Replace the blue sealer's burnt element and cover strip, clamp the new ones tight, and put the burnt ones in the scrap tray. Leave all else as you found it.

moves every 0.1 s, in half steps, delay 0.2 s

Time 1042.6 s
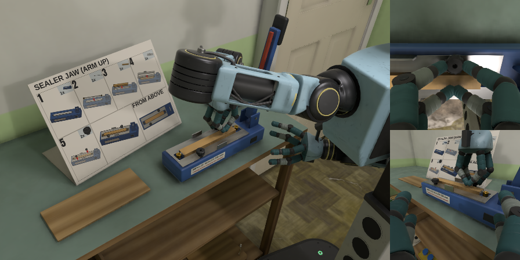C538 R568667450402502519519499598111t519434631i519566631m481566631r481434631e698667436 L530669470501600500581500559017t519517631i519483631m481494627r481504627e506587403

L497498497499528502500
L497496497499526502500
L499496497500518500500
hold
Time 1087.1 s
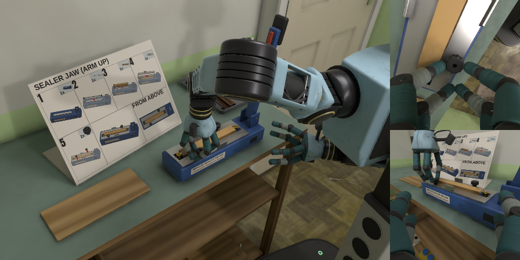C538 R568667450402502519519499598111t519434631i519566631m481566631r481434631e699667436 L512668438500600499589500455023t518519629i519480631m481492631r481507630e526570377

L502460501t501499501i500499500
L501450503m500496500r500504500
L503460503
L502478501
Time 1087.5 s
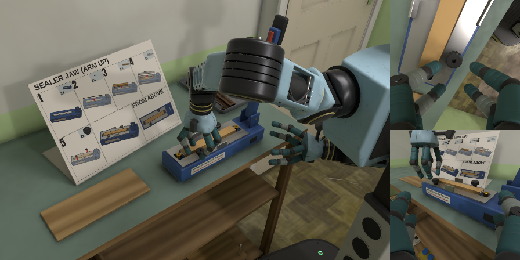C538 R568667449402502519519499598111t519434631i519566631m481566631r481434631e698667436 L512664438500600499589500455036t518526631i519474631m481478631r481522631e529569375

hold
hold
hold
hold
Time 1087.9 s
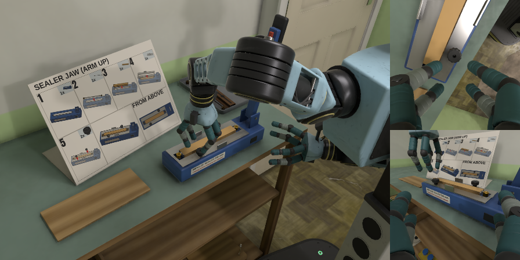C538 R568667449402502519519499598111t519434631i519566631m481566631r481434631e698667436 L512659438500600499589500455032t519524631i519475631m481476631r481524631e531568374

hold
hold
L501500503
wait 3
R508500502 L502482501500496500500
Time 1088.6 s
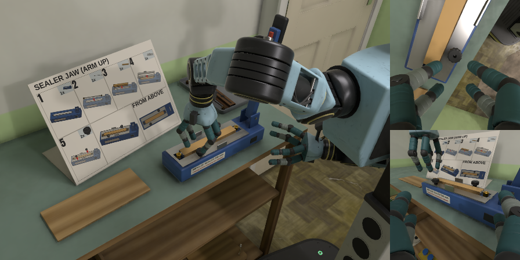C538 R568667449402502519519499598111t519434631i519566631m481566631r481434631e698667436 L511659438500600499589500455032t519524631i519476631m481476631r481524631e531568374

R515502500 L501466498500492500500t500505500i500496500m500495500r500505500
R524502500 L494456493500484500500
R529502500 L491456487500476500500t500505500i500495500m500495500r500505500e524500478
R534504503 L481458478500470500500t500509500i500491501m500491500r500509500e522512471
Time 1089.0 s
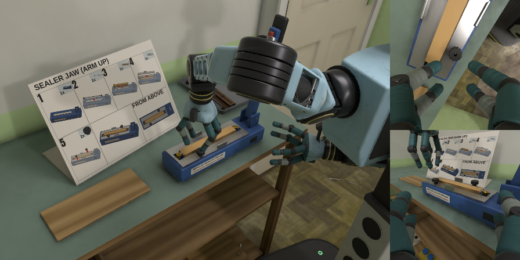C538 R569667449402502519519499598111t519434631i519566631m481566631r481434631e699667436 L511656438500600499590500457036t519526631i519474631m481474631r481526631e532567373

R536506503 L475462469500468500500t500505500i500494500m500495500r500505500e523522464
R538506504 L465464457500468500500t500513500i500486500m500486500r500514500e524532458
R538504504 L459468446500466500500t500504500i500495500m500495500r500505500e523540455
R538504504 L453470436499466502500t500514500i500485500m500485500r500515500e524546454
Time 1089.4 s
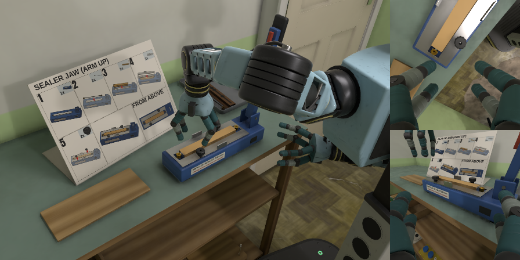C538 R575668450402502519519499598111t519434631i519566631m481566631r481434631e704664433 L508649434500600500596500473051t519534631i519467631m481467631r481533631e536568369

R538504504 L446474431499468502500t500505500i500494500m500494500r500506500e521546459
R536504503 L442482427499470502500t500515500i500484500m500484500r500516500
R533502504 L437486427497472501500t500506499i500494499m500493499r500507499
R527502504 L437490427497472501500t500516499i500484499m500484499r500516499
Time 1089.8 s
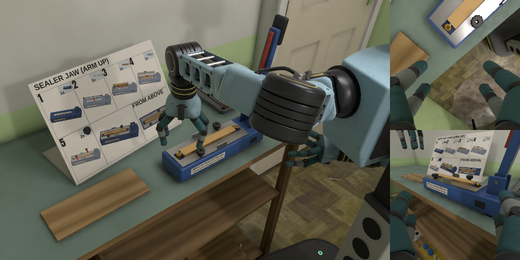C538 R581669450402502519519499598111t519434631i519566631m481566631r481434631e709658427 L499644423500600501600500492074t519545631i519455631m481455632r481545632e540576361

R520502505 L441492433497476501500t500514499i500485499m500485499r500515499
R512502503 L458496452499484502500t500512500i500487500
L479498475499492502500i500493500m500493500
R504500502
